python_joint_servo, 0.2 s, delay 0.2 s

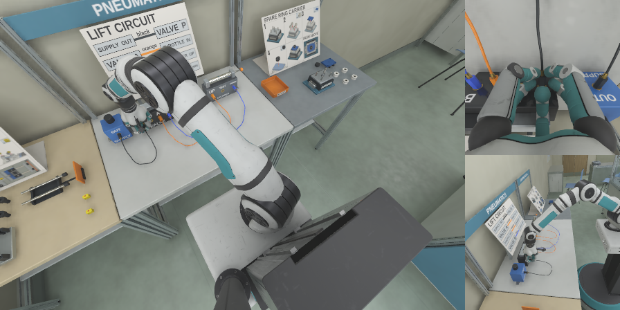R joints -21 48 79 -4 46 -13, 692 225 61, 14 0 -99, 81 58 12, 23, tips 0 -19 146, 18 -7 147, 12 15 145, 12 -17 93, -18 -7 145. Torso joints 664. Base. Camera -1 154 772, 41 -26 -87, -53 -85 0
arm.servo_j([-0.358, 0.831, 1.377, -0.064, 0.799, -0.219])
arm.gripper.move(0.023)
arm.move_thumb(0.000, -0.019, 0.146)
arm.move_index(0.018, -0.007, 0.147)
arm.move_middle(0.012, 0.015, 0.145)
arm.move_ring(0.012, -0.017, 0.093)
arm.move_little(-0.018, -0.007, 0.145)
torso.move(0.664)
base.move(0.000, 0.000, 0.000)

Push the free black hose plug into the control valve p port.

arm.servo_j([-0.360, 0.824, 1.391, -0.065, 0.791, -0.216])
arm.move_thumb(0.000, -0.019, 0.147)
arm.move_middle(0.011, 0.015, 0.146)
arm.move_little(-0.018, -0.006, 0.146)
